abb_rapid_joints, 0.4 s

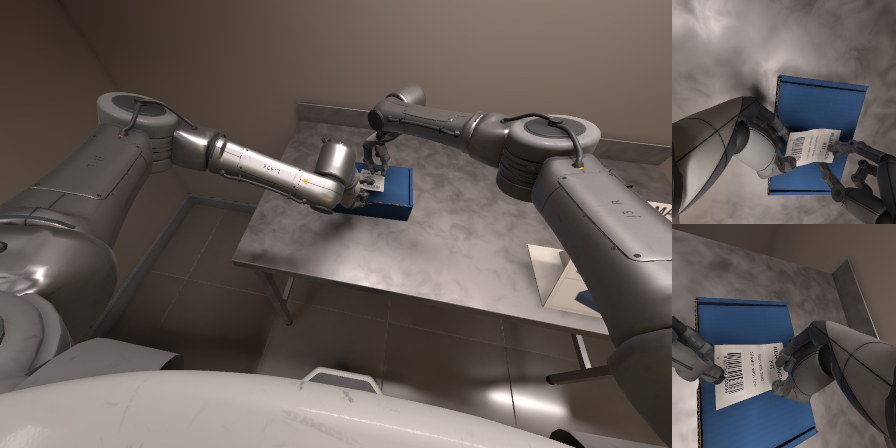R joints 79 19 -85 53 89 -57 2, 761 -17 97, -23 -25 -94, 62 71 -34, 21, tips 15 32 134, 26 68 135, 7 70 135, -11 43 72. L joints 71 41 -95 109 43 -53 -126, 665 12 116, 66 -61 -44, 24 -39 89, 23, tips 15 -32 135, 26 -71 136, 7 -71 136, -11 -43 71. Torso joints 789. Base. Camera 128 12 677, 57 10 -81, 17 -99 0
T_ROB_R: MoveAbsJ [79.1,18.7,-84.9,53.5,88.8,-56.6,1.7], vmax, fine, tool0;
T_ROB_R: g_MoveTo 20.8;
T_ROB_R: Set_thumb [15.4,31.8,134.4];
T_ROB_R: Set_index [25.6,68.0,134.9];
T_ROB_R: Set_middle [7.3,69.5,135.0];
T_ROB_R: Set_ring [-10.9,43.4,71.5];
T_ROB_L: MoveAbsJ [71.2,40.7,-94.8,108.7,42.8,-53.2,-126.3], vmax, fine, tool0;
T_ROB_L: g_MoveTo 22.8;
T_ROB_L: Set_thumb [15.4,-31.7,134.5];
T_ROB_L: Set_index [25.8,-70.8,136.1];
T_ROB_L: Set_middle [7.1,-70.6,135.9];
T_ROB_L: Set_ring [-10.6,-43.2,71.3];
Set_torso [788.5];
Set_base [0.0,0.0,0.0];

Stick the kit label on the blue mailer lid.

T_ROB_R: MoveAbsJ [78.7,18.0,-85.0,52.2,88.8,-56.6,1.1], vmax, fine, tool0;
T_ROB_R: g_MoveTo 30.1;
T_ROB_R: Set_thumb [15.3,31.1,133.9];
T_ROB_R: Set_index [26.8,82.0,137.8];
T_ROB_R: Set_middle [7.2,74.5,137.0];
T_ROB_R: Set_ring [-10.9,43.4,70.8];
T_ROB_L: MoveAbsJ [71.1,41.1,-94.8,110.0,42.5,-53.9,-125.5], vmax, fine, tool0;
T_ROB_L: g_MoveTo 18.9;
T_ROB_L: Set_thumb [15.1,-31.9,134.5];
T_ROB_L: Set_index [24.9,-64.5,133.2];
T_ROB_L: Set_middle [6.3,-69.5,135.2];
T_ROB_L: Set_ring [-10.6,-43.2,70.8];
Set_base [-0.1,0.1,0.0];
